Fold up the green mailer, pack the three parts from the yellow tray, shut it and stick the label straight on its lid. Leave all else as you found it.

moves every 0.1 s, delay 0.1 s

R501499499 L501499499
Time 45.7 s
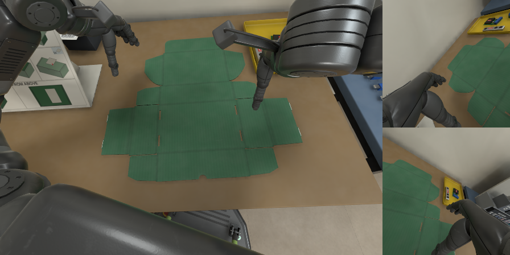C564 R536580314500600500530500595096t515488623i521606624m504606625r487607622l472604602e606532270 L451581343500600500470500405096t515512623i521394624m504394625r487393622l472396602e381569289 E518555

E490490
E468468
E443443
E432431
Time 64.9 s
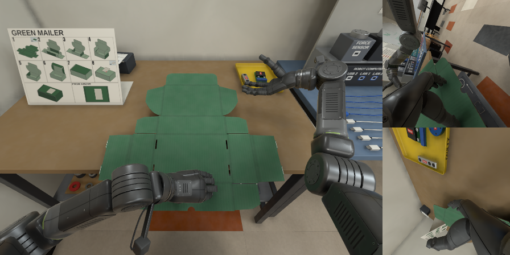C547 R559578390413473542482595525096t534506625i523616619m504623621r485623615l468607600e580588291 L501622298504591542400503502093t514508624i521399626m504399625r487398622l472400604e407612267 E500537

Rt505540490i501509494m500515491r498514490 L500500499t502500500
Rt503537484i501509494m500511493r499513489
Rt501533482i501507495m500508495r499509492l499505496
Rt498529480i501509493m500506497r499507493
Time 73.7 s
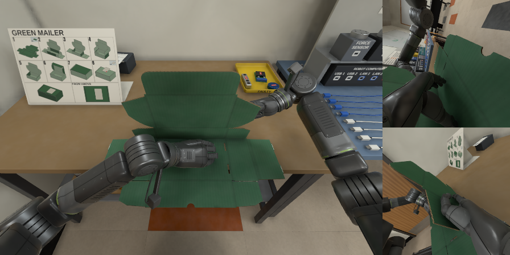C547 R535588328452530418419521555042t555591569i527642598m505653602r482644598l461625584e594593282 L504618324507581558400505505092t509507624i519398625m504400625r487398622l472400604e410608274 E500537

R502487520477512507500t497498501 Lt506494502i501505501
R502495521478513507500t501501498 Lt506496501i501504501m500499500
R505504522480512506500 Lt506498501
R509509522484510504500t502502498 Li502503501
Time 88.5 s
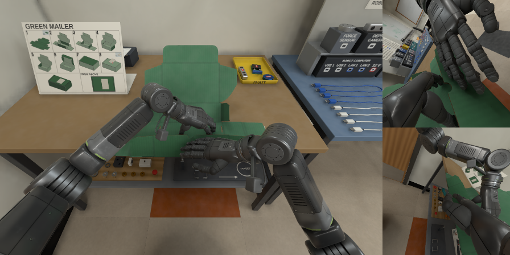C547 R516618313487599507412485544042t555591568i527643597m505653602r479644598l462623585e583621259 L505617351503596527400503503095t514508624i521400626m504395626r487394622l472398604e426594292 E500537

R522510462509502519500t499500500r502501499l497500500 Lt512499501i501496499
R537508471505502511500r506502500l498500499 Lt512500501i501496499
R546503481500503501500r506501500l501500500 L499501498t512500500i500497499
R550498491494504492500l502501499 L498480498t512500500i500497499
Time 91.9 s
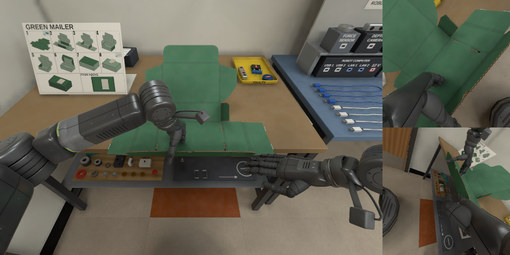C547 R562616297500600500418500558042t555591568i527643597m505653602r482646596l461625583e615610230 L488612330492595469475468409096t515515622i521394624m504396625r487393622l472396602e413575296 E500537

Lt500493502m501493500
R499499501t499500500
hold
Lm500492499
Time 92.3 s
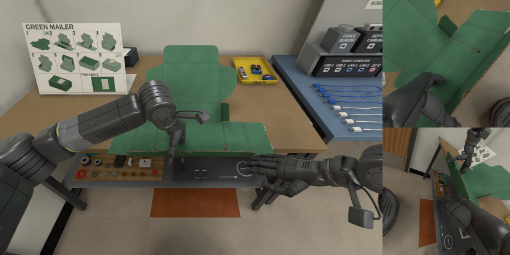C547 R562616298500600500418500558042t556591568i527643597m505653602r482646596l461625583e614610231 L488612330492595469475468409096t516512623i521394624m504396626r487393622l472396602e413575296 E500537

Lt500494502
Rt501500500 Lt502481502
Rt502500500
Lt501485501
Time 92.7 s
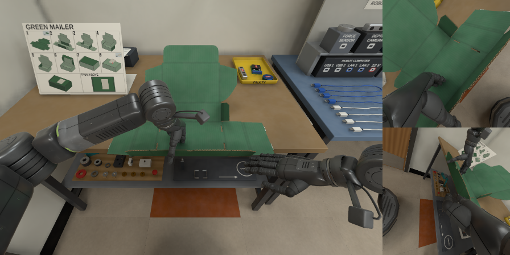C547 R562616298500600500418500558042t555591568i527643597m505653602r482646596l461625583e614610231 L488612330492595469475468409095t516504625i521394624m504395626r487393622l472396602e413575296 E500537

Rt499500500 Lt499498499m501491499
Lm501489498
Lt499499499m501487498
Lt502487498m500492499
Rt501500500
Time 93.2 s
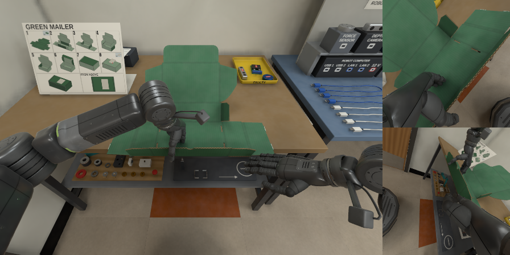C547 R562616298500600500418500558042t555591568i527643597m505653602r482646596l461625583e615610231 L488612330492595470475469409087t516497624i521394624m504396625r487393622l472396602e413575296 E500537

Rt502500500 Lt502489499
Lt501496499m500491499
Rt499500500 Lt500497498m500490499
Lt500496497m501488498
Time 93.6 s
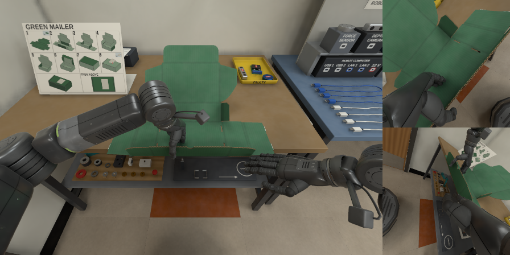C547 R562616298500600500418500558042t556591568i527643597m505653602r482646596l461625583e614610231 L488612330492595470475469409075t518485623i521394624m504396625r487393622l472396602e413576296 E500537

Lt500495497m501487498
Lt502491503m500492499
Rt501500500 Lt502490505
Rt502500500 Lt501494505
Lt501490503
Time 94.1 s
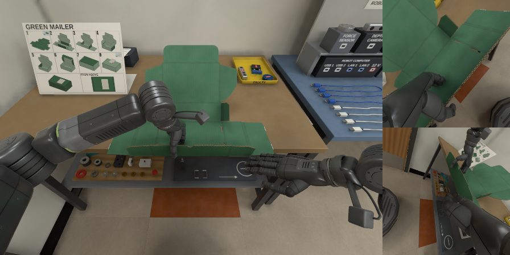C547 R562616298500600500418500558042t555591568i527643597m505653602r482646596l461625583e614610231 L488612330492595470475469409066t520476624i521394624m504396625r487393622l472396602e413576296 E500537

Rt499500500 Lt501489501
Lt501491500
Lt500498499
Lt498513499
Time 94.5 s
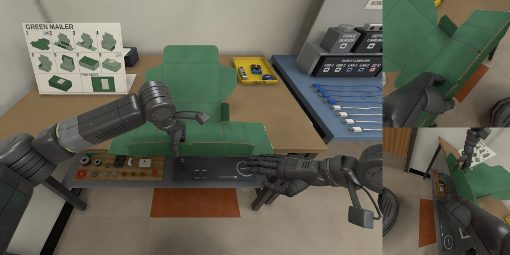C547 R562616298500600500418500558042t555591568i527643597m505653602r482646596l461625583e615610231 L488612330492595470474469409057t521467626i521394624m504396625r487393622l472396602e413576296 E500537

Rt501500500 Lt498510499
Rt502500500 Lt498512498
Lt498511498
Rt499500500 Lt498508498
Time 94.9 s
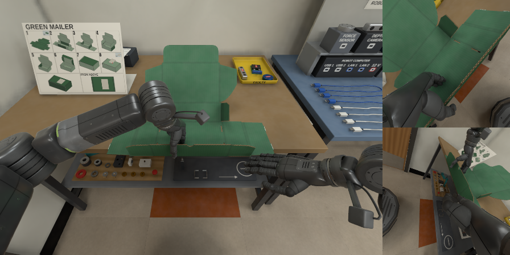C547 R562616298500600500418500558042t556591568i527643597m505653602r482646596l461625583e614610231 L488613330492595470475469409069t519479624i521394624m504396625r487393622l472396602e413576296 E500537

Lt499501498
Lt500492499
Lt500496501
Rt501500500 Lt501486502
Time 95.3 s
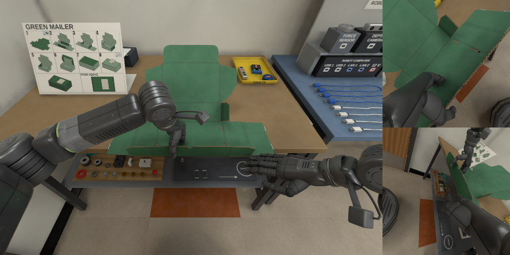C547 R562616298500600500418500558042t554592568i527643597m505653602r482646596l461625583e614610231 L488613330492595470475469409071t518481622i521394624m504396625r487393622l472396602e413576296 E500537

Rt502500500 Lt500493504
Lt500495504
Rt499499500 Lt500495503
Lt502485499
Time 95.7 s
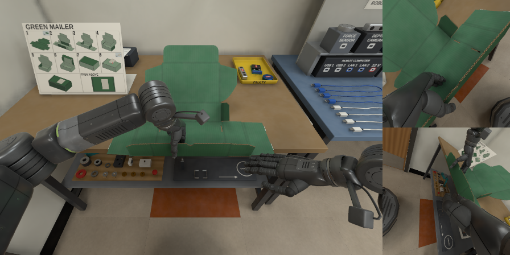C547 R562616298500600500418500558042t556591568i527643597m505653602r482646596l461625583e614610231 L488613330492595470474469409065t518475627i521394624m504396625r487393622l472396602e413576296 E500537

Lt503478495
Lt501495498
Rt501500500
Rt502501500
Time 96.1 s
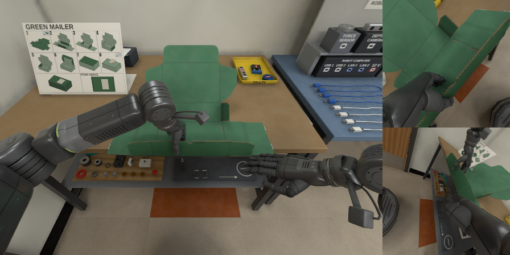C547 R562616298500600500418500558043t554591568i527643597m505653602r482646596l461625583e615610231 L488613330492595470474469409052t520462625i521394624m504396625r487393622l472396602e413576296 E500537

Lt498510499
Rt499500500 Lt497515500
Lt497515499
Lt497512499
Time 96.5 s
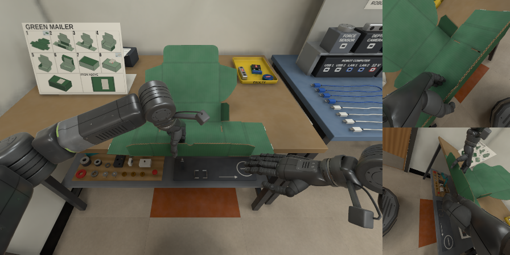C547 R562616298500600500418500558042t556591568i527643597m505653602r482646596l461625583e614610231 L488613330492595470475469409062t518472625i521394624m504396625r487393622l472396602e413576296 E500537

Lt499501498
Rt501500500 Lt501487498
Rt502501500 Lt504471495
R500499503 Lt504471494
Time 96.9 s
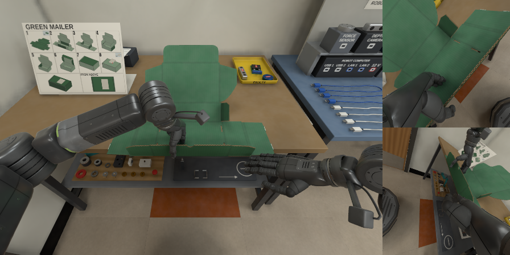C547 R562616298500600500418500558042t554591568i527643597m505653602r482646596l461625583e614610231 L488613330492595470475469409069t517479624i521394624m504396625r487393622l472396602e413576296 E500537

R501498516499501499500t499500500 Lt504475494
R502497530499500498500 Lt503480495
R503494538498498496500 Lt501491500
R504491538496495494500 Lt499506504
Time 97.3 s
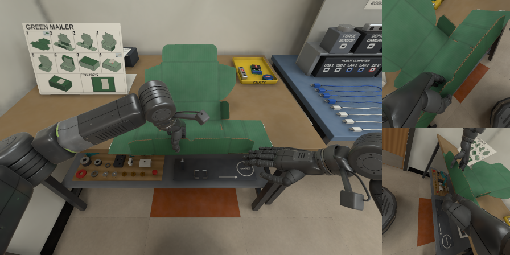C547 R563615304501600499419502558042t555591568i527643597m505653602r482646596l461625583e614609237 L488612330492595470474469408046t520453620i521394624m504390624r487393622l472396602e413576296 E500537

R502489538496491493500t501500500 Lt497521505
R498489537496488492500t502500500r500503496e491479550 Lt497517503
R494489536497484492500r498504494e492472549 Lt498513501
R491490535497481492500t500500499r497504494e491469546 Lt500502500
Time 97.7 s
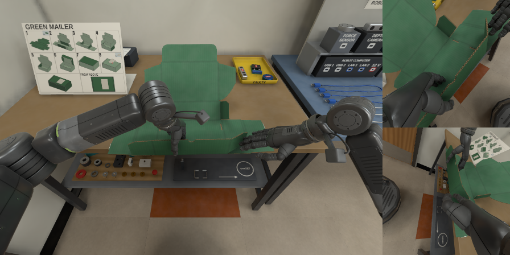C547 R564612319511599494413513547042t555591568i527643597m505653602r483646596l461625583e612602256 L488612330492595470474469408058t518466625i521394624m504392624r487393622l472396602e413575296 E500537

R488490534498479492500r496504494e485470545
R484490532498479491500t499500500r496504494e481469543 Lt500498500
R478492529499481491500m499501499r498504494e480469538
R473493525500484492500m499502498r501500500e476473535 Lt500498499
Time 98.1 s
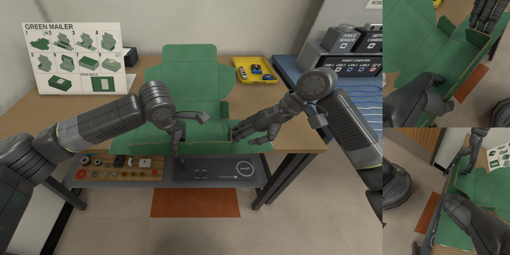C547 R560608334527596494405527517042t555591568i527643597m505652603r479651589l461625583e606589275 L488612330492595470474469408060t518469625i521394624m504392625r487393622l472396602e413575295 E500537

R468494521500486492500t502500500r503497505e473475532
R466494515500489490500i500502498r503495507e472477528 Lt500501499
R465492501501493489500t499500500i500504496r502495506e479477521 Lt500502499
R469492489501497489500i500504495m500500501r501497504e486479515
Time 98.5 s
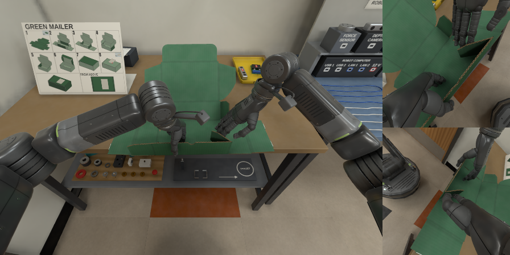C547 R549606342538593499407538501042t556591568i526642598m504654601r482649593l461625583e596578288 L488612330492595470474469408059t518468624i521394624m504392625r487393622l472396602e413575295 E500537

R481494488i501503495r500498502e494487507 Lt500499498
R497496496500500499500i502504494e502493501 Lt501495498
R520491506500502508500t501500500i503504494r500499501e518494492
R538483508500505514500t502500500i503504494m500500499e530494484
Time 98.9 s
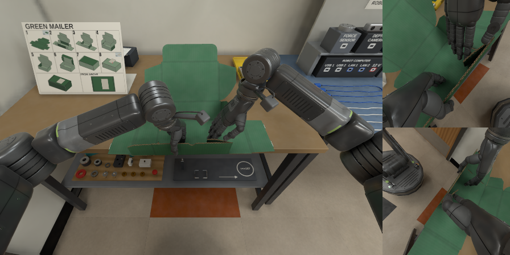C547 R543603339546589501411546498044t554591568i527646594m504654602r482645597l461625583e593572292 L489612330492595470474469408059t519467622i521394624m505392624r487393622l472396602e413575295 E500537

R543473496501510515500i503504494
R534471484500514513500t499500500i501503496m501500500
R516477487496513516500t499500500i499500500
R496488501492509520500i498497505
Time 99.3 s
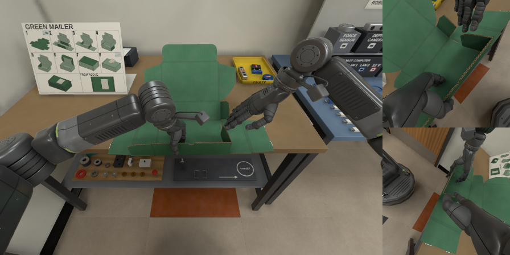C547 R557594337527596496405527513046t555591568i529649589m504654601r482645598l461625583e607570283 L488612330492595470474469408057t519465622i521394624m504392624r487393622l472396602e413575295 E500537

R479500514489505522500i498496506
R468507522489503523500t501500500i499497504
R464510525489502524500t502500500i499499501
R464510525489501524500
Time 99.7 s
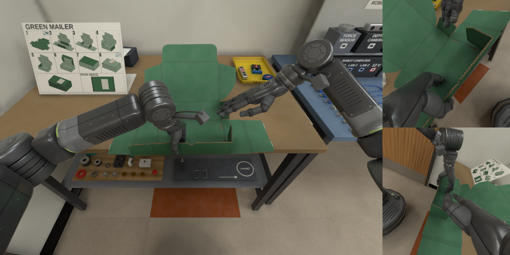C547 R547594343494598481402498518043t555591568i527645596m505654602r482645598l461625583e604574285 L488612330492595470474469408057t519465622i521394624m504392624r487393622l472396602e413575295 E500537

R464511524489501524500t499500500i500499501
R464512524489501524500
R466511523490501522500
R468510522491501521500
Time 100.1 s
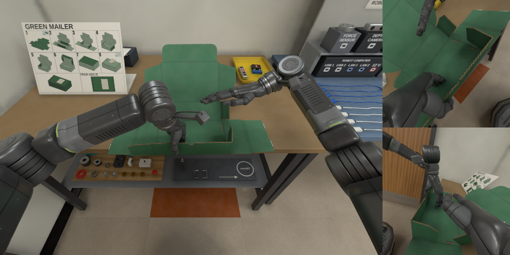C547 R531598352462586466408467522043t555591568i527644596m505654602r482645598l461625583e588580292 L488612330492595470474469408057t519465622i521394624m504392624r487393622l472396602e413575295 E500537

R479507514494501514500t501500500
R490503505t502500500
hold
Rt499500500
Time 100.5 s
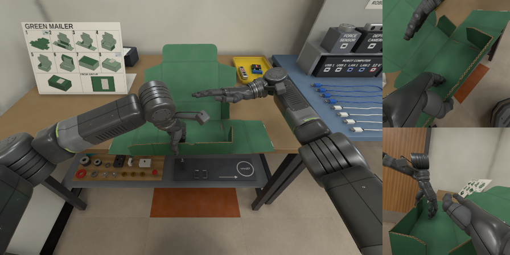C547 R524601357448576460415454525043t556591568i527644597m505654602r482645598l461625583e575578297 L489612330492595470474469408057t519465622i521394624m505392624r487393622l472396602e413575295 E500537

hold
hold
hold
R501500499t501500500
Rt502500500
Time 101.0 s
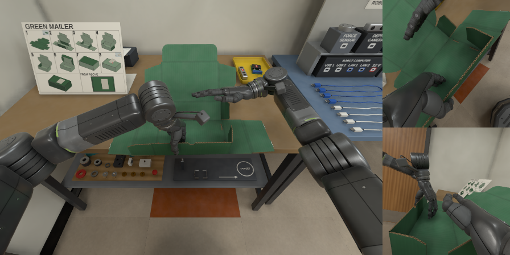C547 R524601357448576461414455525042t555591568i527644597m505654602r482645598l461625583e575579297 L488612330492595470474469408057t519465622i521394624m505392624r487393622l472396602e413575295 E500537

hold
Rt499500500
hold
hold
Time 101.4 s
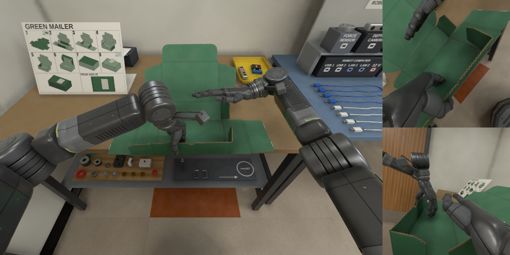C547 R524601357448576461414455525042t556591568i527644597m505654602r482645598l461625583e575579297 L488612330492595470474469408057t519465622i521394624m505392624r487393622l472396602e413575295 E500537

Rt521494500i498492509m499494507r502490510l503495507
Rt532486498i497495506m499487513r503487512l506492509
Rt532484496i497493507m499486513r503487512l506494507
Rt525482494i498487511m499486512r501486510l503490509
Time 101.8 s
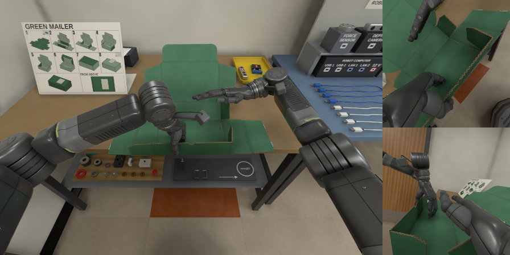C547 R524601357448576461414455525043t578584568i525638603m504645611r484635607l466617592e575579297 L488612330492595470474469408057t519465622i521394624m505392624r487393622l472396602e413575295 E500537

Rt522479492i499487511m499485511r500485509l500489509
Rt524473490i499486510m499484510r500485508l499489509
Rt522469488i499485509m500484509r501484507l501488507
Rt518466486i499485508m500484507r501484506l503488507
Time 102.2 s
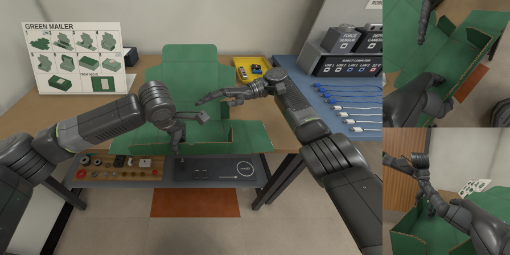C547 R524601357448576461414455525050t603562560i523625614m503629624r485619617l467607601e575579297 L488612330492595470474469408057t519465622i521394624m505392624r487393622l472396602e413575295 E500537

Rt512467485i499484507m500486505r501484505
Rt507471486i499484506r501484504l501496502
Rt503475487i499484504m500493501r501487502l501495502
Rt500480489i499484503m500493501r501491500
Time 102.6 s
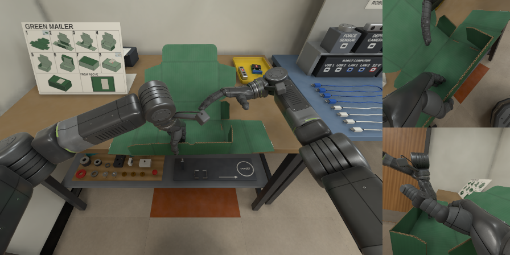C547 R524601357448576461414455525073t623518541i522603624m503610631r487597625l470594607e575579297 L488612330492595470474469408057t519465622i521394624m505392624r487393622l472396602e413575295 E500537

Rt499486493i500488502m500493501r500494499l500498501
R500505500t499491495i500490500m500493500r500495499l500502500
R500515503501499500500t499494497i500493500m500494500r500495499
R500521501504498500500i500495499m500495499r500495499
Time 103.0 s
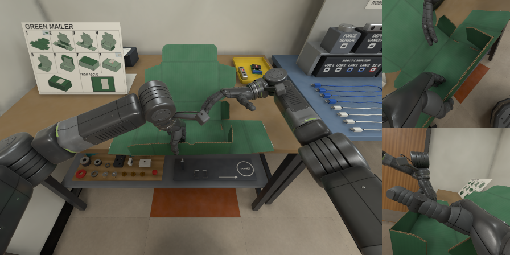C547 R524602357448576461414455525073t623506534i521587626m503601632r487588624l470592608e575579297 L488612330492595470474469408057t519465622i521394624m504392624r487393622l472396602e413575295 E500537

R500520494508498500500i500495499m500494499r500495498l500502499
R501518486513499500500m500494499r500496498
R502516482516500500500m500494499l499503499e534534475
R501516480518500501500i500499500m501494499e533531473
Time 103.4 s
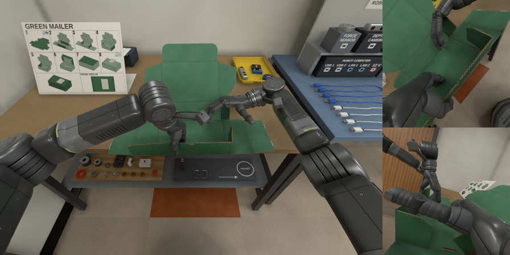C547 R524611355449581470414452517069t623503533i521581625m503594631r487582622l471591608e577584294 L489612330492595470474469408057t519465622i521394624m505392624r487393622l472396602e413575295 E500537

R500518480517500501500m501495499l499503499
R499522482517499501500m500495498l500501500
R499525485517499501500m500496498l500499501
R499524489512500501500m500496498
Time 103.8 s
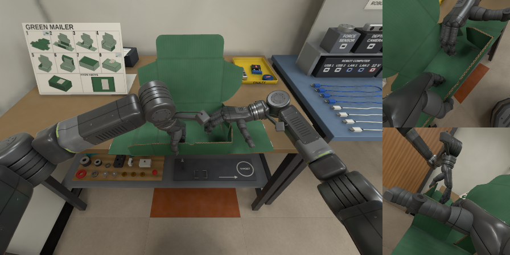C547 R525617350449585490414449505066t623503533i521580625m504588629r487581622l470594607e589596284 L488613330492595470474469408057t519465622i521394624m504391624r487393622l472396602e413576296 E500537

R499520494505500500500m500495498
R498515499m500495498l500502500
Rl500503499
Rl500501500
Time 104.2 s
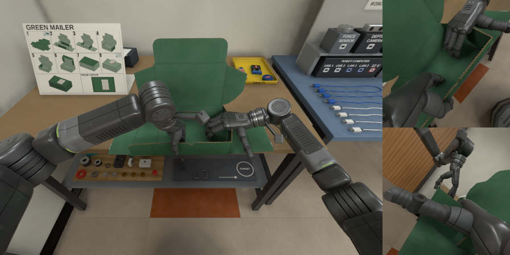C547 R525621348449586502414449498063t623503533i521580625m504581626r487581622l470592608e591600279 L488613331492595470474469408057t519465622i521394624m504391624r487393622l472396602e413576296 E500537

R498514498m500500499l501497501
Rl501498501
Rl501498501 L499501499t496527503i500513502m500519502r500517500l499509505
L499480496t496536503i500512502m500519501r500512500l500508504
Rl500501500 L498456494t496538502i500503501m499516501r500503500l500502501
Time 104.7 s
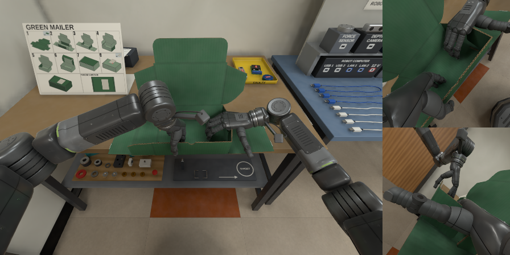C547 R525621348450586501414450498063t623503533i521580625m504581625r487581622l471591608e591600279 L488612330492595469475468409062t518476624i521401626m504399626r487402622l472401605e413576296 E500537

L496439496500502500500t499527498i500493499m500493500r500491500l500493496e501467508
Rl499502499 L489441498501505499500t500515498i500492499m500486500l500491495
Rl499502499 L471459502505512496500t500507498i500494498r500493500
Rl499503499 L453480505508519493500i500497499m500494499
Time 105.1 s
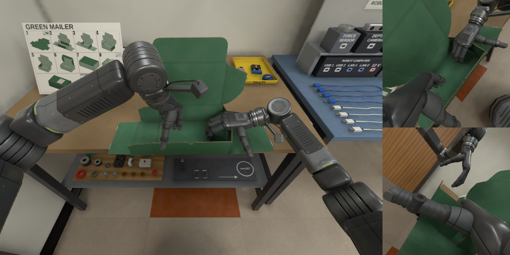C547 R525621348450586502414450498063t622503533i521580625m504581625r487581622l470591608e591600279 L485590329491595471470469410096t515510624i521396625m504397626r487397622l473400604e412565298 E500537

Rl499505499 L441497506510524492500l499496498
L438503506511526492500t500501500
Rl500501500 L439505506512526492500
L440505507512525492500
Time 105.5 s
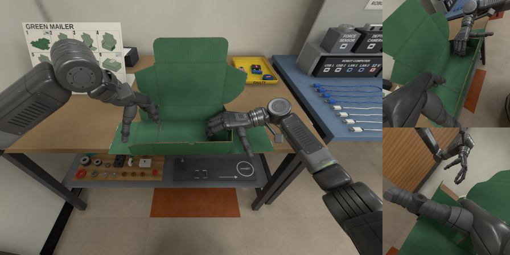C547 R525621348450587502413450498063t622503533i521580625m504581625r487581622l470593608e592600279 L462589332495599487439487422096t515512623i521397625m504394625r487393622l472396603e391568284 E500537

L441507509511524492500
Rl501499501 L441510513509523494500
Rl501498501 L449517522504517498500
Rl500499501 L456524533500511503500e504502506
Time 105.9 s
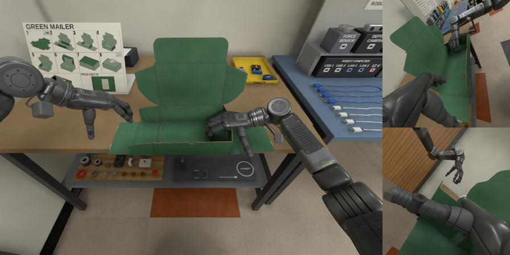C547 R525621348450587502413450498063t622503533i521580625m504581625r487581622l470593608e592600279 L439592337504600502416504445096t515512623i521397625m504394625r487393622l472396602e377571266 E500537

Rl499502500 L463528539497506507500
L467527539497503508500
Rl500502500 L480518525497502506500
Rl501497501
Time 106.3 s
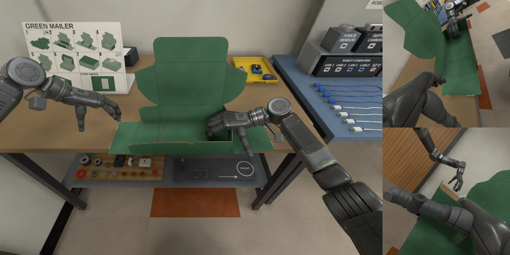C547 R525620348450587502413450498063t622503533i521580625m504581625r487581622l470593608e592600279 L423603351497600498412496452096t515512623i521397625m504394625r487393622l472396602e381572271 E500537

L500500501
Rl500501500
Rl499506498
Rl499506498
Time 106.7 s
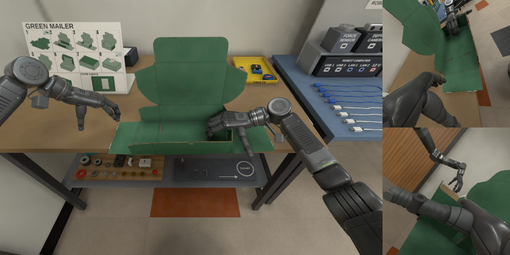C547 R525620348450587502413450498063t622503533i521580625m504581625r487581622l471588609e592600279 L422604352495600497412494453096t515512623i521397625m504394625r487393622l472396602e382572273 E500537

hold
Rl500500501 L502499502
hold
Rl501498501
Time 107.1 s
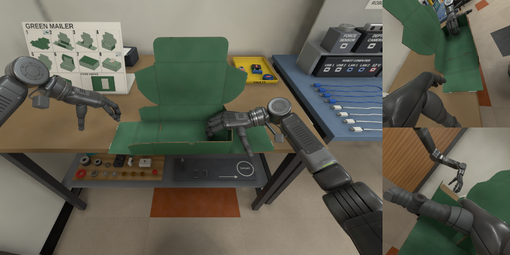C547 R525620348450587502413450498063t622503533i521580625m504581625r487581622l470593608e592600279 L423604353495600497412494453096t515512623i521397625m504394625r487393622l472396602e383572274 E500537

Rl501495501
hold
Rl500498501
Rl501496501 Lt519488501i501492497m500485496r498484493l497494496
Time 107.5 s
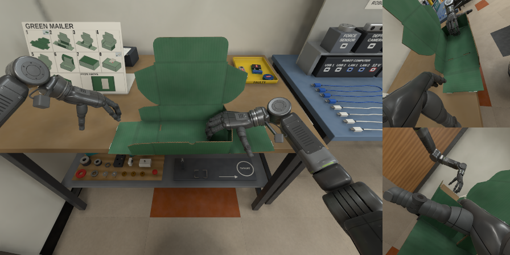C547 R525620348450587502413450498063t622503533i521580625m504581625r487581622l471588609e592600279 L423604353495600497412494453096t515512623i521397625m504394625r487393622l472396602e383572274 E500537

Rl501497500 Lt520481502i502493497m500483495l496496497
Rl500501500 Lt518465502i502493497m500484494r497484493l495496497
Rl501500500 L501500500t511463498i502493497m500484493r497485491l496496497
Rl501498500 Lt508460492i501493497m500484492r498486490
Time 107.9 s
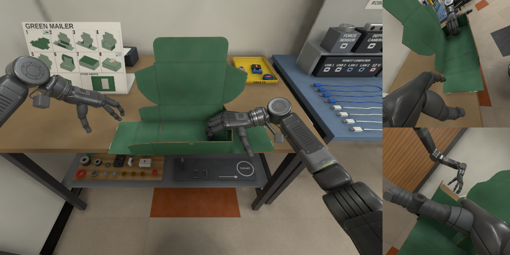C547 R525620348450587502413450498063t622503533i521580625m504581625r487581622l472586609e592600279 L423604353495600497412494453093t534494625i523393624m504378620r485378615l469393601e383572274 E500537

Rl500501500 Lt505461486i501493497m500487493r499486489
Rl499500500 Lt502464482i501493497m500490494r499487488l498495496
Lt498468478i501493496m500493495
Rl499502499 Lt496473475i501494496m500494496l498496496
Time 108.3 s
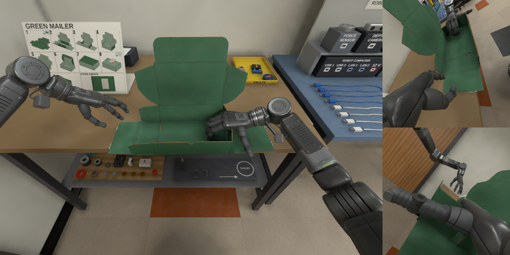C547 R525620348450587502413450498063t622503532i521580625m504581625r487581622l471587609e592600279 L423604353495600497412494453053t542440610i524385620m504359611r483358601l466390598e383572274 E500537

Rl500501500 Lt497482479i501494496m500495497l498496496
Rl501499500 Lt504490483i500493496l498496496
Rl501498500 Lt508495489m500496498
Rl500501500 Lt509496491i500494496m501496497l499495496
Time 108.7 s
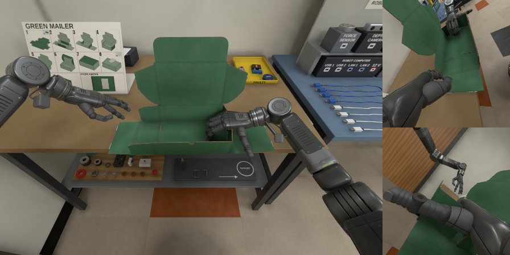C547 R525620348450587502413450498063t622503533i521580625m504581625r487581622l472586609e592600279 L423604353495600497412494453035t543417585i524380618m504353607r483355598l465387596e383572274 E500537

Rl500499500 L501500501499499500500t508496491i501494496m501496497l499495496
Rl500499500 L505501505494494497500t506495490i501494496m500496496l499495496
Rl499502499 L510503509489488493500t504496491m500497497l499496496
Rl500500499 L513505511486485491500t502497493i501494495l499496495
